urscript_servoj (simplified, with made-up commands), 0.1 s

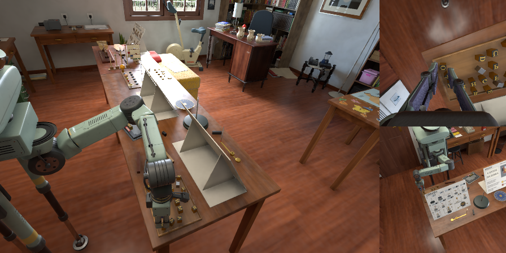R joints -10 107 84 106 -108 -91 103, 559 -338 71, 0 0 -100, 34 94 0, 23. Torso joints 551. Base. Camera 457 -680 746, 37 71 -60, 90 -42 6
servoj([-0.1675, 1.8741, 1.4679, 1.8427, -1.8901, -1.5882, 1.7913])
rq_move(207)
set_torso([0.551])
set_base([0.000, 0.000, 0.0000])

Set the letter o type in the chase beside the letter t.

servoj([-0.1721, 1.8552, 1.4814, 1.8582, -1.8668, -1.5735, 1.7846])
set_base([0.000, 0.000, 0.0001])
